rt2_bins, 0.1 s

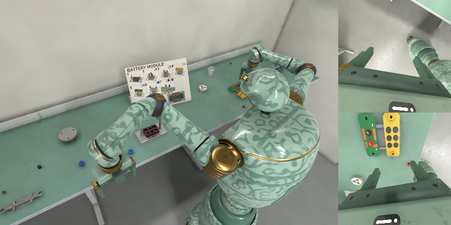R 417 -512 157, -1 1 -100, -99 -15 0, 84. L 245 552 308, 0 0 -100, 0 -100 0, 110. Base. Camera -99 629 966, 53 -46 -71, -64 -77 2

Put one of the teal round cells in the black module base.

0 128 116 119 128 129 119 60 128 128 128 128 128 128 0 128 128 128
